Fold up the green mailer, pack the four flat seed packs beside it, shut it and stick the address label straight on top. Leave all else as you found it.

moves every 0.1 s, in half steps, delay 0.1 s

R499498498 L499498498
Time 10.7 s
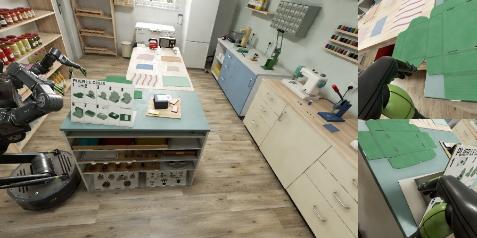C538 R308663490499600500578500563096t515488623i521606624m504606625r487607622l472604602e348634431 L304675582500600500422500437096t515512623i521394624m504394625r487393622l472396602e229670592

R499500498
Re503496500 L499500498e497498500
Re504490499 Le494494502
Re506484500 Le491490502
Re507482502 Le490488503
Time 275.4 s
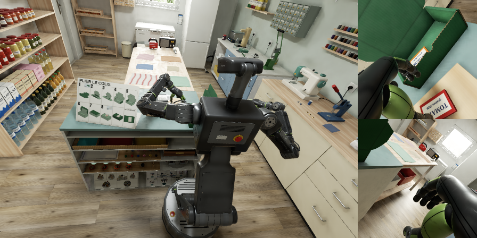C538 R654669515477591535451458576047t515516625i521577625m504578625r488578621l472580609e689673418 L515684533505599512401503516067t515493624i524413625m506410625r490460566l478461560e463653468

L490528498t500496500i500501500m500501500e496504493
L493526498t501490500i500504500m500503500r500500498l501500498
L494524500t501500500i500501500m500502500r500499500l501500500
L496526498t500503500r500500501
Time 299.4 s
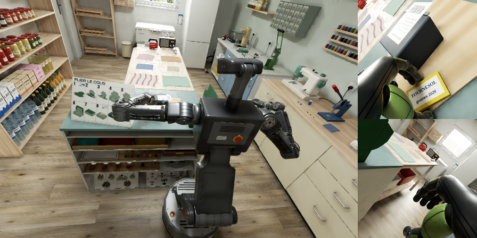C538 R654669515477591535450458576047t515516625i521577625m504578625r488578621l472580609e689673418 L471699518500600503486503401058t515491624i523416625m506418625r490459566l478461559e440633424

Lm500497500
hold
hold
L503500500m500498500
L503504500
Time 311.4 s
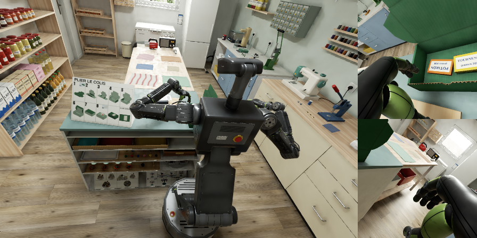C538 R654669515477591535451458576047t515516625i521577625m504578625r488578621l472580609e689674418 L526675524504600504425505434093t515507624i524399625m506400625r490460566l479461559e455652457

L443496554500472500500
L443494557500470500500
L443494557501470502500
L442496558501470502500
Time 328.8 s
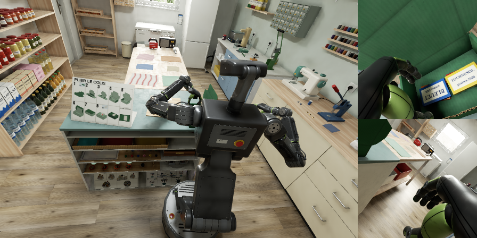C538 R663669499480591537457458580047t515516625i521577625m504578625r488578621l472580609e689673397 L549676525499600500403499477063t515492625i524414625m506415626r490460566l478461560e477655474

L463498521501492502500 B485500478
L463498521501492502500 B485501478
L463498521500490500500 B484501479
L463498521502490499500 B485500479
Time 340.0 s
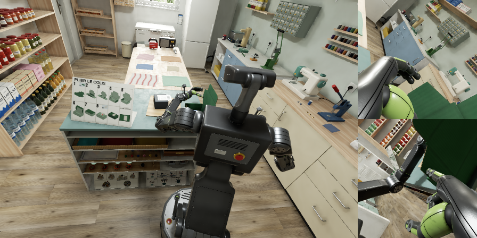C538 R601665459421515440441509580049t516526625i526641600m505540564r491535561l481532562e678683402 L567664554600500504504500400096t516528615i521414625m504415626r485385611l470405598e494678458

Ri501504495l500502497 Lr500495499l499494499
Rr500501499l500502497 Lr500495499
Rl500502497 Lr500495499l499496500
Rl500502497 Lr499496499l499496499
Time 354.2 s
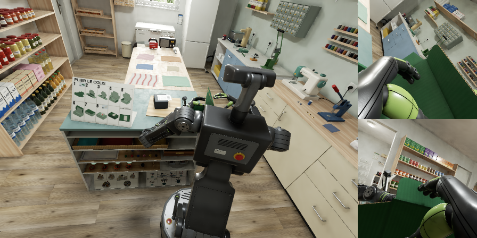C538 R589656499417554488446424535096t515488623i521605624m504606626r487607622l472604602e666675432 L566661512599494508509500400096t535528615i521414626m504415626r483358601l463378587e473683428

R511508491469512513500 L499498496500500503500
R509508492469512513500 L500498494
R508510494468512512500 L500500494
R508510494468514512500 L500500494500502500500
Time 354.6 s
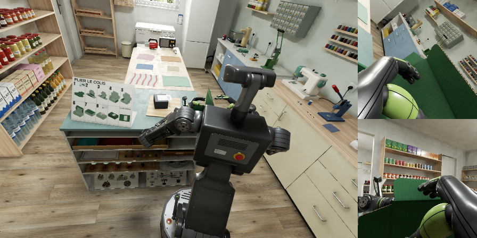C538 R591657498411542485457431558096t515488623i521605624m504607626r487607622l472604602e668679425 L566661512600496508508500400096t535528615i521414626m504415626r483358601l463378587e473683427

R505510493471514512500 L499500496500502503500
R505510493471512512500e515506471 L499500496
R503510495469512513500 L500500494
R500510494469512513500 L502500496
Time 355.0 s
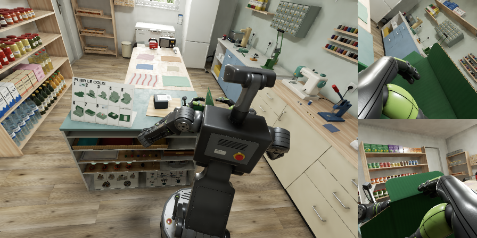C538 R592659497406531485469443577096t515488623i521605624m504607626r487607622l472604602e671681418 L566662511600497508508500400096t535528615i521414626m504415626r483358601l463378587e472682427

R498508494469512513500 L503500495501500502500
R495508494468512512500 L502502493500500503500
R491508492468512512500
R489506491471512512500 L500500494
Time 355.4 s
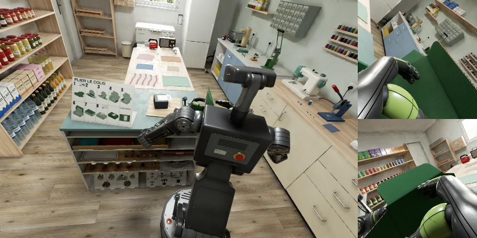C538 R591661496402518488482462591096t515488623i521605624m504607626r487607622l472604602e674681414 L566663510600498508508500400096t535528615i521414626m504415626r483358601l463378587e472683426

R488508489471512512500 L502502493501502502500
R485508489468512512500 L502502493
R482508489468512512500e538466502 L503500495500500503500
R481506490471512512500 L505502493
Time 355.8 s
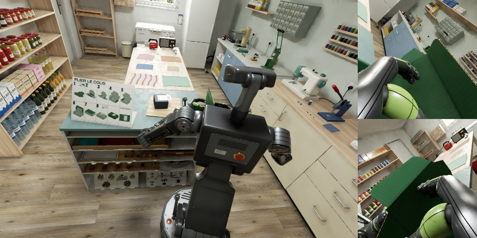C538 R588663494400507494493484598096t515488623i521605624m504607626r487607622l472604602e680677412 L566663509600499507507500400096t535528615i521414626m504415626r483358601l463378587e472683426

R484506490477510510500 L505500493
R489502491484508506500 L503500495
R496500495490504503500
hold
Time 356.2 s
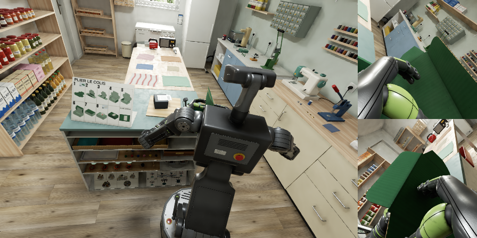C538 R585664493400500501501500600096t515488623i521605624m504607626r487607622l472604602e687666416 L567664508600500507507500400096t535528615i521414626m504415626r483358601l463378587e473684425

hold
hold
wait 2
R497498497 L499498498
hold
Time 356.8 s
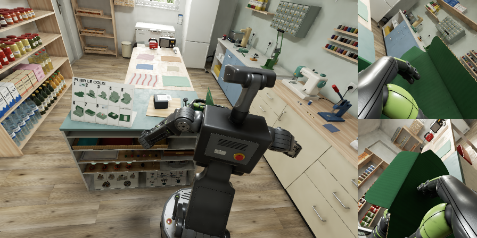C538 R585664493400500501501501600096t515488623i521605624m504607626r487607622l472604602e687666416 L567664508600500507507500400096t535528615i521414626m504415626r483358601l463378587e473684425

R499498498
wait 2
Lt492501501i500507500m500506500
Lt481493505i500512500m500510500
Lt482484508i500512500m500510500
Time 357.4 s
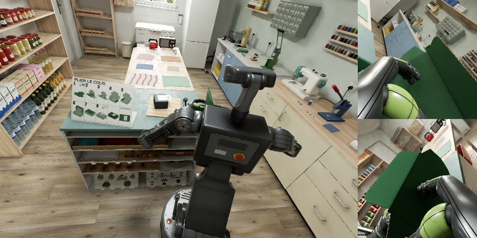C538 R584664493400500501501501600096t515488623i521605624m504607626r487607622l472604602e687666417 L567664508600500507507500400091t526526617i521421626m504420626r483358601l463378587e473683425

Lt489484507i500508500m500509500
hold
hold
hold
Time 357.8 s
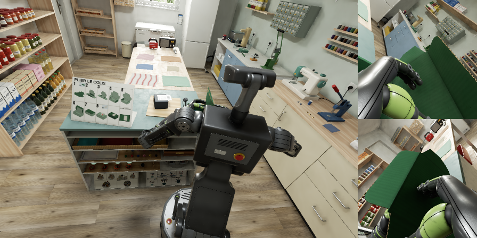C538 R584664493400500501501501600096t515488623i521605624m504607626r487607622l472604602e687666417 L567664509600500507507500400067t515511623i521429626m504429626r483358601l463378587e473683425

hold
hold
R491498492 L506496495
R482498489 L512496492
R482498492 L516498491
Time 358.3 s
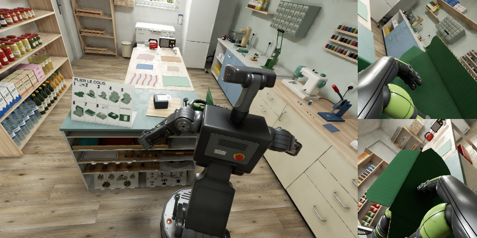C538 R582664492400500501501500600096t515488623i521605624m504607626r487607622l472604602e688662420 L568664508600500507507500400066t515510624i521429626m504429626r483358601l463378587e474685425

R483500496 L516498491
R483498499 L510498494
R486496499
R487494498501504502500 L500498497
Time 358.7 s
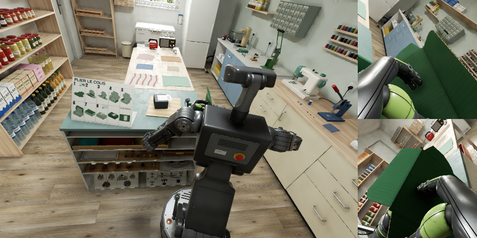C538 R579664492400500501501501600096t515488623i521605624m504607626r487607622l472604602e688658424 L571664507600500507507500400066t515510624i521429626m504429626r483358601l463378587e477687424

R488496495501508502500
R488496492500512500500m501499500
R489498493502516499500e496468529 Lt501496501
R488498495502518499500
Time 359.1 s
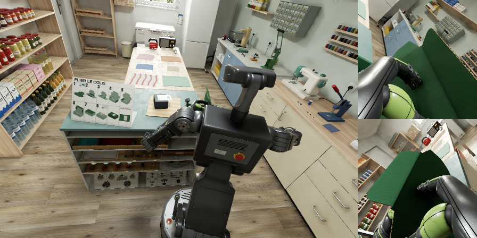C538 R577664492400499509509500600096t515487623i521605624m504607625r487607622l472604602e688654428 L570664507600500507507500400066t515510623i521429626m504429626r483358601l463378587e477687424

R489498496500518500500
R487496498500516500500t500501500 Lt501496501
R487496498500516500500m500499499 Lt501496501
R487496500500516500500 Lt501496501
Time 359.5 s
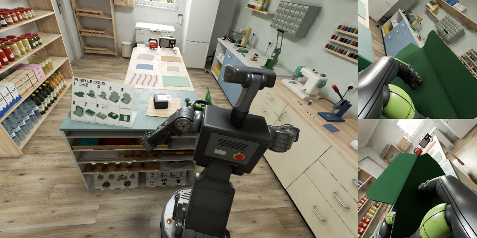C538 R575664492403500524524500597096t515488623i521605624m504607625r487607622l472604602e685652433 L570664507600500506506500400063t515507624i521429626m504429626r483358601l463378587e476686425

R488496502500516500500m500499500 Lt501496501
R490496501500512500500 Lt501496501
R492498499500510500500 Lt501496501
R494498500 Lt502496501
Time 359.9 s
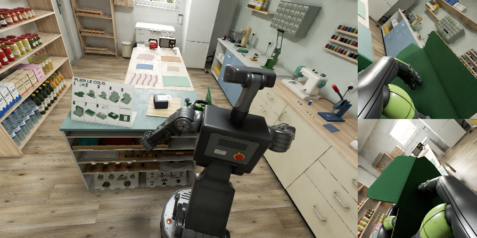C538 R574664493406501533533500594096t515488623i521606624m504606625r487607622l472604602e682653436 L570664507600500506506500400060t515504625i521429626m504429626r483358601l463378587e476686425

Lt502496501
Ri501500500 Lt502496501
Rm499499501 Lt502496501
Lt503496501
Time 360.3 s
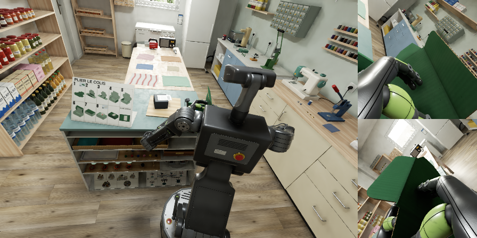C538 R574664493406501534534500594096t515488623i521606624m504607625r487607622l472604602e681653436 L570664507600500506506500400058t516502625i521429626m504429626r483358601l463378587e476686425

Rt500501500
Rt500502500m500497501 Lt503499500
Ri499500500 Lt502501500
Rt500503500i499499500 Lt502502500
Rt500504501
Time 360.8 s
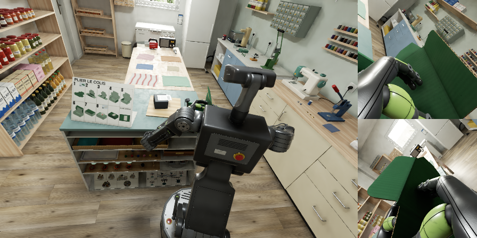C538 R574664493406501534534500594096t515489623i521607624m504608625r487607622l472604602e681653436 L570664507600500506506500400057t516501626i521429626m504429626r483358601l463378587e476686425

Rt500503501m500496501 Lt501506498
Rm500495501 Lt500513495
Lt499515495
Rm500495500 Lt499508498
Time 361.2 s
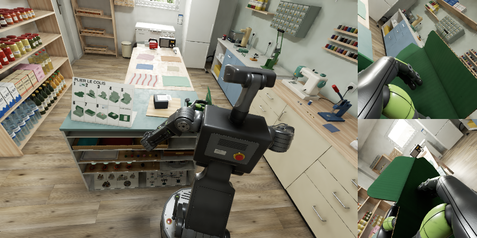C538 R574664493406501534534500594096t515489623i521606624m504607626r487607622l472604602e681654436 L570664507600500507507500400067t516511623i521429626m504429626r483358601l463378587e477687425

Rt500504501 Lt503498501
Rt500504501 Lt503496501
Lt502496501
Lt502496501
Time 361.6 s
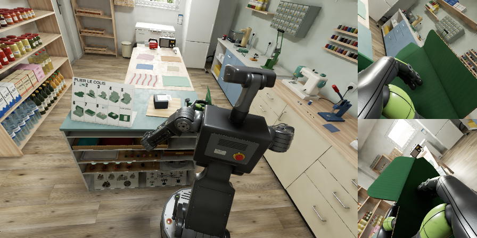C538 R574664493406501534534500594096t515490623i521606624m504605625r487607622l472604602e681654436 L570664507600500506506500400066t517510623i521429626m504429626r483358601l463378587e476687424

Lt502496501
Rm500498501
Lt502496501
hold
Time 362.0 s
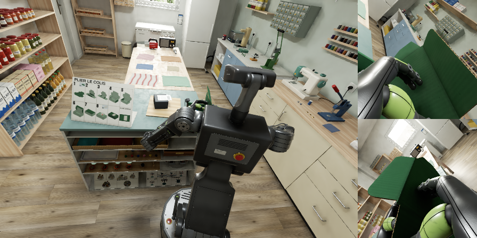C538 R574664493406501534534500594096t515491623i521606624m504606625r487607622l472604602e681654436 L570664507600500506506500400063t517507624i521429626m504429626r483358601l463378587e476686424

Rm500498500 Lt503496502
Rt501501500
Lt502496501
Lt499499499
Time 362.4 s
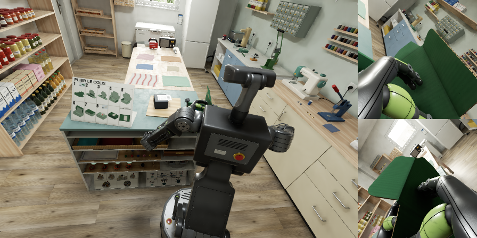C538 R574664493406501534534500594096t516492623i521606624m504606625r487607622l472604602e681653436 L570664507600500506506500400061t518505625i521429626m504429626r483358601l463378587e476686424

Rm500499501 Lt497502498
Lt498497500
R496496498
hold
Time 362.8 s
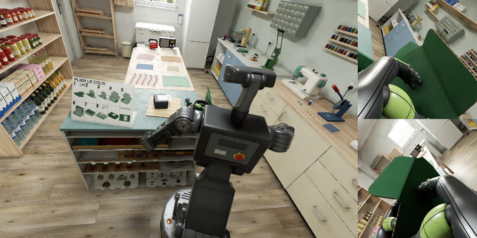C538 R574664493406501534534500594096t516492623i521606624m504606626r487607622l472604602e681654436 L570664507600500506506500400061t516505624i521429626m504429626r483358601l463378587e477687424

Rm501498500 Lt500496502
Lt500496501
Lt500496501
Lt499498500
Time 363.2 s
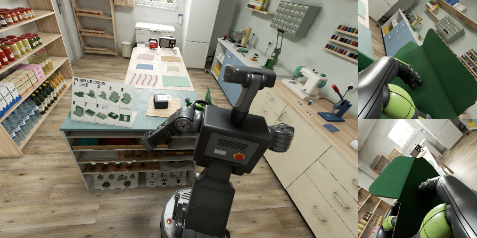C538 R574664493406501534534500594096t516492623i521606624m504607625r487607622l472604602e681654436 L570664507600500506506500400059t516503625i521429626m504429626r483358601l463378587e476686424

Lt500496501
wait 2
Lt499498500
Lt499501499
Lt499502499
Lt499499500
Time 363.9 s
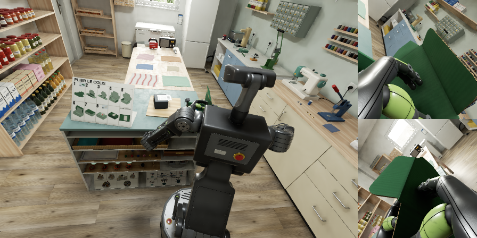C538 R574664493406501534534500594096t516492623i521606624m504607625r487607622l472604602e681654436 L570664507600500506506500400059t516503625i521429626m504429626r483358601l463378587e476686424

Lt500496501
Rm500497500
hold
Lt500496501
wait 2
Rt501500500 Lt500498500
Rm499498501 Lt499499500
hold
Lt500497500
hold
Rm500498501 Lt500496501
Lt500496501
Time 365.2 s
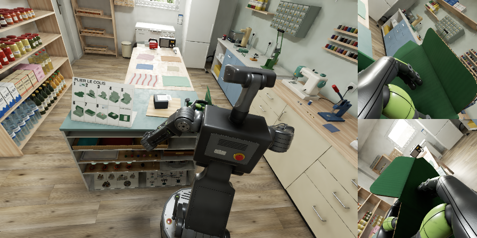C538 R574664493406501534534500594096t516492623i521606624m504607625r487607622l472604602e681654436 L570664507600500506506500400058t516502625i521429626m504429626r483358601l463378587e476687424

Lt500496501
hold
Rm500497500 Lt500498500
hold
Lt499499500
Rm500497500 Lt500497501
Lt500496501
Lt500497501
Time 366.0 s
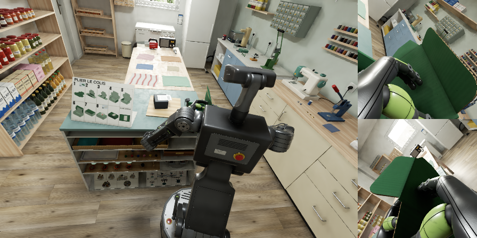C538 R574664493406501534534500594096t516492623i521606624m504606625r487607622l472604602e681654436 L570664507600500506506500400057t516501626i521429626m504429626r483358601l463378587e477687424

Rm500497501 Lt499501499
Lt499505498
Rt500499500 Lt499509497
Rt499500500 Lt499504499
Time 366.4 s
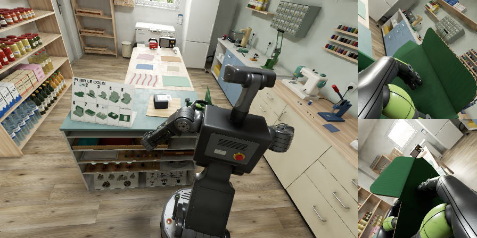C538 R574664493406501534534500594096t516492623i521606624m504606625r487607622l472604602e681654436 L570664507600500507507500400058t516502625i521429626m504429626r483358601l463378587e477687424

Rt500501500 Lt500496502
Rt500501500 Lt500496502
Rm501499500 Lt500496501
Rm501499500 Lt499505497
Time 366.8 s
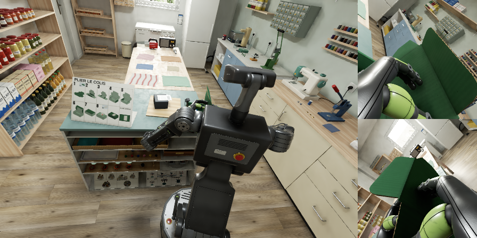C538 R574664493406501534534500594096t516491623i521606624m504605625r487607622l472604602e681654436 L570664507600500507507500400058t516502626i521429626m504429626r483358601l463378587e477687424

Lt499512495
Lt499510497
Rm500500501 Lt500501501
Lt501496502
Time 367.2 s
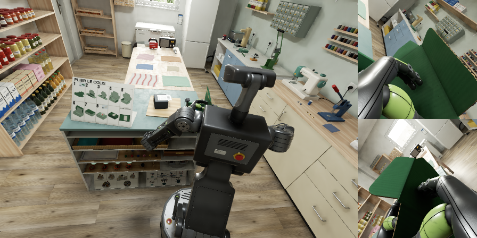C538 R574664493406501534534500594096t516490623i521606624m504605625r487607622l472604602e681654436 L570664507600500507507500400062t516506624i521429626m504429626r483358601l463378587e477687424

Lt500496501
Lt500496500
R497498500501502502500 Lt500496501
R497498505501506502500m500499499 Lt500496501
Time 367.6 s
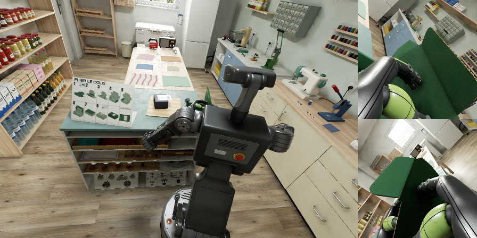C538 R574664493406500535535500594096t516491623i521606624m504606626r487607622l472604602e681654436 L570664507600500507507500400059t516503625i521429626m504429626r483358601l463378587e477687424

R495498512501510502500 L502500496t500496501
R493496514500512500500
R492496512500512500500 L502498496t499499500
R493494514501510502500m499500500 L502498496t499501500
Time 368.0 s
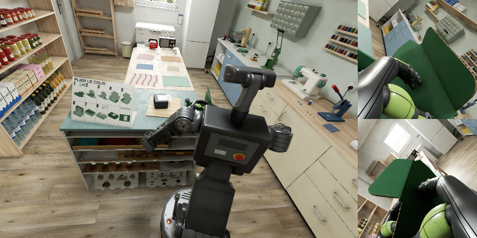C538 R573664496409501542542500591096t516490623i521606624m504606625r487607622l472604602e677656439 L570664507600500507507500400053t516497626i521429626m504429626r483358601l463378587e477687424

R493496514501510502500t499502500 Lt499503500
R495496515500510500500 L503498495t499507499
R495494515500508500500i501500500m500500501 L502498493t499514497
R497494515501508502500t499502501 Lt498523493
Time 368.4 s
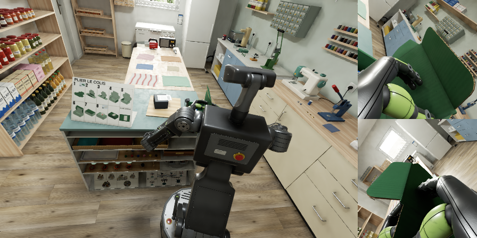C538 R572664500412501548548500588096t515490622i521606624m503606625r487607622l472604602e674657441 L570664507600500507507500400051t516495627i521429626m504429626r483358601l463378587e477687424

R499496517501506502500e486498512 Lt497527492
R500496518 Lt498525491
R503496519m501500500 L503498492t499520492
R506496519i500498500 Lt500513495
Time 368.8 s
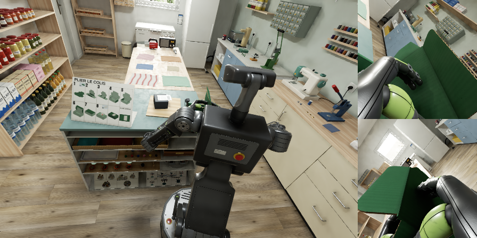C538 R571664502413500549549500587096t515483621i522606624m504606625r487607622l472604602e672657443 L570664507600500507507500400069t515513622i521429626m504429626r483358601l463378587e477687424

R507494520501504502500i499499500 Lt504506498
L504500489
hold
R502496509
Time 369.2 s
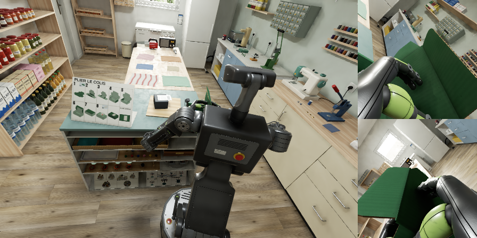C538 R571664504413500550550500587096t515485622i521605624m504607625r487607622l472604602e672657443 L570664506600500507507500400062t517506625i521429626m504429626r483358601l463378587e477687423

Ri500501500
Lt502511496
Rt499508501
hold
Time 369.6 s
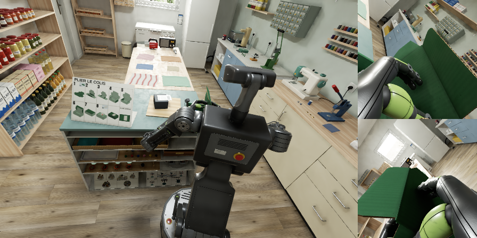C538 R571664504413500549549500587096t515485621i521606624m504607625r487607622l472604602e672657443 L570664506600500507507500400061t517505625i521429626m504429626r483358601l463378587e476687424

hold
Rt499508502
Rm499498500
hold
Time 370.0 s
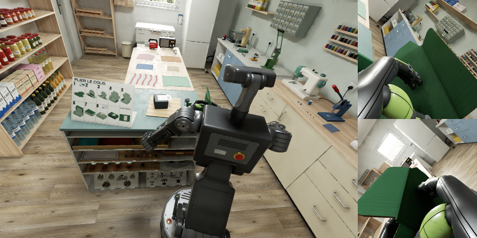C538 R571664504413500549549501587096t515483621i521606624m504607625r487607622l472604602e672656443 L570664506600500507507500400061t517505625i521429626m504429626r483358601l463378587e476686424

hold
Rt499511503
Rm500498501
hold
Rt499512503
hold
Rt499511503
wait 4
Rm500497500
hold
Rt499510502
Rm501498500
hold
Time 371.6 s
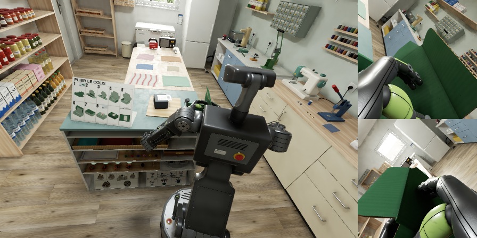C538 R571664504413500549549501587096t515483621i521606624m504606625r487607622l472604602e672656443 L570664507600500506506500400061t517505625i521429626m504429626r483358601l463378587e476686424

hold
Rt498509502
hold
Rm500498501
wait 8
Rm499498500
hold
hold
hold
hold
Rm500498501
hold
hold
Rm501498500
hold
hold
hold
hold
hold
Rm500499501
hold
hold
hold
hold
hold
Rm500498500
hold
R504496507
R504496505
R503496500m500499500
R503496500
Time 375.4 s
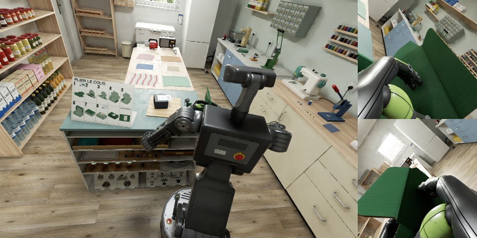C538 R571664503413500549549501587096t514484621i521606624m504607625r487607622l472604602e672657443 L570664506600500506506500400062t517506624i521429626m504429626r483358601l463378587e476686424

R503496497t499509502
R503496497m500498500
R503496497
R505496496i500499501 L500498497
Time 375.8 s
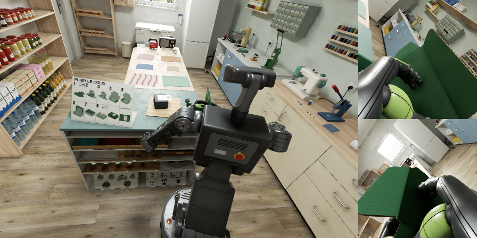C538 R571664502413500550550500587096t514486622i521607624m504607625r487607622l472604602e672657442 L570664506600500507507500400065t518509624i521429626m504429626r483358601l463378587e477687423

R505496496 L493498504
R503498495 L486496515500502500500t501507498
R502498493500500500500m500498501 L487494527500510500500
R500498494 L488494539500512500500e423390592
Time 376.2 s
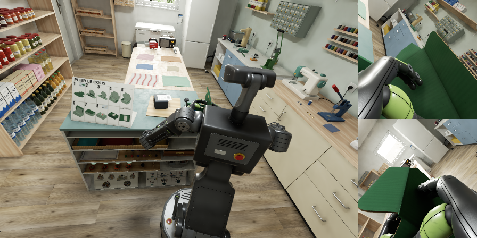C538 R572664501414500551551500586096t514490623i521606624m504606625r487607622l472604602e672658442 L569664509600500503503500400072t519516622i521429626m504429626r483358601l463378587e470680430

R502498496t500502500m500499500 L493498538501508502500
R502498496m500501500 L491502529501504502500
L493500522500504500500
R502496493t501500501 L496498520500506500500
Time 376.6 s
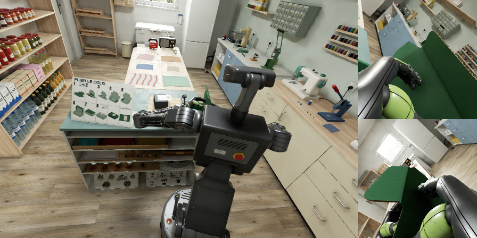C538 R571664500414500550550500586096t514492623i521606624m504606626r487607622l472604602e672658442 L566664517600499498498500400073t519517621i521429626m504429626r483358601l463378587e460656447

Rm500501500 L501500517498506501500
R502498493500498500500 L506502529498508501500
R503498492500496500500t501501500 L515500548500514500500
R503498492501496502500t501501500 L517498559501516502500
